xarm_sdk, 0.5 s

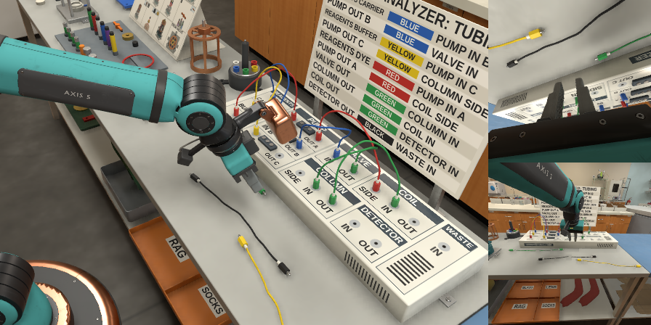R 560 -318 120, 40 -17 -90, 33 94 -3, 21. Camera 105 -848 769, 48 59 -65, 78 -63 0
arm.set_servo_cartesian([560.1, -318.3, 120.4, -178.3, 25.5, 161.4])
arm.set_gripper_position(162)

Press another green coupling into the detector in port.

arm.set_servo_cartesian([542.4, -302.5, 120.0, -179.0, 15.7, 180.2])
